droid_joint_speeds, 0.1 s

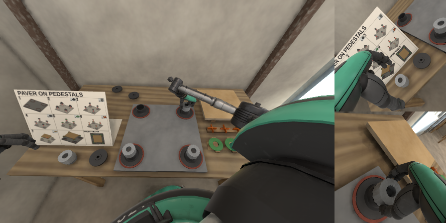R joints 40 45 -45 84 23 -105 115, 491 -405 66, 0 0 -100, -7 -100 0, 53, tips 13 12 124, 25 80 125, 7 80 125, -10 43 56, -22 41 51. L joints 94 94 -95 123 100 -51 -21, 400 298 232, 0 0 -100, -71 70 0, 84, tips 15 2 124, 23 -96 126, 6 -96 125, -10 -40 66, -21 -39 59. Torso joints 309. Base. Head -28 45. Camera 98 -38 586, 58 -33 -74, -47 -88 3

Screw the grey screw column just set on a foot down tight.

[0.00, 0.00, 0.00, 0.00, 0.00, 0.00, 0.00, 0.42, 0.000, -0.013, 0.000, 0.003, 0.019, -0.001, 0.000, 0.019, 0.000, 0.000, 0.000, 0.000, 0.000, 0.000, 0.000, 0.00, 0.00, 0.00, 0.00, 0.00, 0.00, 0.00, 0.13, 0.000, 0.000, 0.000, 0.000, 0.000, 0.000, 0.000, 0.000, 0.000, 0.000, 0.000, 0.000, 0.000, 0.000, 0.000, 0.000, 0.000, 0.000, 0.00, 0.00, 0.00]
